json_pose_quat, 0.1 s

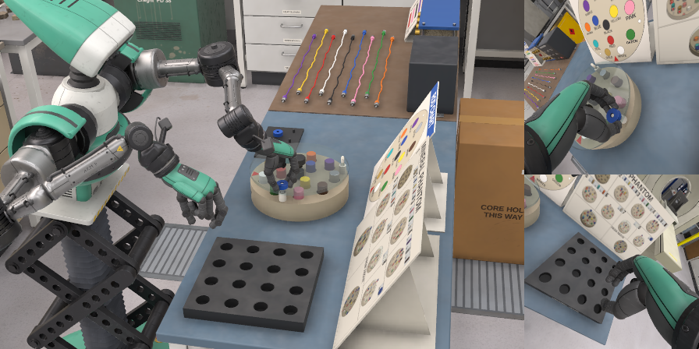R 433 -342 181, 0 0 -100, 100 1 0, 31, tips 15 24 124, 23 70 125, 6 70 125, -10 40 66, -22 39 59. L 541 -51 94, 0 -1 -100, -71 -70 0, 20, tips 16 -30 124, 24 -65 125, 6 -65 125, -10 -40 63, -21 -39 57. Base. Camera 849 -1539 1039, -20 83 -52, 98 20 -5
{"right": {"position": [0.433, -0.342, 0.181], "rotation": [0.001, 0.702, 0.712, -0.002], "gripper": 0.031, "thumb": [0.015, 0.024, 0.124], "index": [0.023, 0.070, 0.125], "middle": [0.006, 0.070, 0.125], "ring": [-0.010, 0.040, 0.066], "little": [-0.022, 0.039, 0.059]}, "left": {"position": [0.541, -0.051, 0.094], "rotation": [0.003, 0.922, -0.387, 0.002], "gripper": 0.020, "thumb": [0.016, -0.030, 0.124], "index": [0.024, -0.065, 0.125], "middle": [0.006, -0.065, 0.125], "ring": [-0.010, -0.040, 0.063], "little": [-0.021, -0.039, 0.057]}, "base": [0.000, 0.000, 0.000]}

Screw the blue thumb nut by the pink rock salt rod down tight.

{"right": {"gripper": 0.030, "index": [0.023, 0.069, 0.125]}, "left": {"position": [0.541, -0.050, 0.096], "rotation": [-0.001, 0.864, -0.504, 0.000], "gripper": 0.004, "thumb": [0.017, -0.050, 0.118], "index": [0.023, -0.053, 0.122], "middle": [0.006, -0.053, 0.121], "ring": [-0.010, -0.040, 0.061], "little": [-0.020, -0.039, 0.054]}}
